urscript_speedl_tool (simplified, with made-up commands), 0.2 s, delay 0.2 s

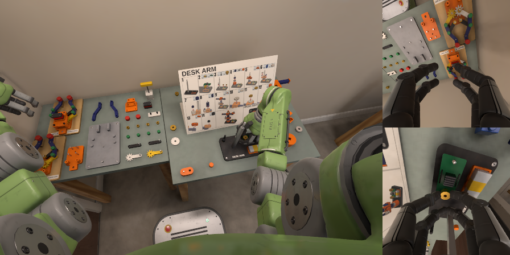R 232 742 363, -23 97 -11, 44 0 -90, 13, tips 18 -16 146, 18 13 146, -18 5 145, -18 -4 145. L -579 532 376, 3 99 16, -99 0 16, 30, tips 18 23 147, 18 -23 146, -18 -22 146, -18 23 147. Base. Camera 786, 0 87 49, 100 0 0

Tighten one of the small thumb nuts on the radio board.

right: speedl(in_tool([0.002, -0.008, -0.001, 0.08, 0.00, 0.34]), a=5)
right: rq_move(254)
right: set_thumb([0.000, 0.000, 0.000])
right: set_index([0.000, 0.000, 0.000])
right: set_middle([0.000, 0.000, 0.000])
right: set_ring([0.000, 0.000, 0.000])
left: speedl(in_tool([0.000, 0.000, 0.000, 0.00, 0.00, 0.00]), a=5)
left: rq_move(193)
left: set_thumb([0.000, 0.000, 0.000])
left: set_index([0.000, 0.000, 0.000])
left: set_middle([0.000, 0.000, 0.000])
left: set_ring([0.000, 0.000, 0.000])
set_base([0.000, 0.000, 0.00])
